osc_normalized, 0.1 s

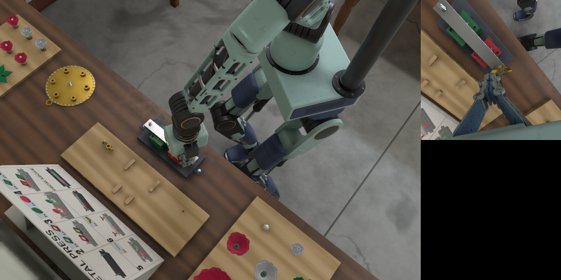R 385 175 836, 0 0 -100, -100 -10 0, 0. Base. Camera 518 616 1909, -18 -40 -90, -96 29 6

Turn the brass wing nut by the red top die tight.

[-0.025, -0.083, 0.001, -0.002, 0.012, 0.011, 1.00, 0.000, 0.000, 0.000]
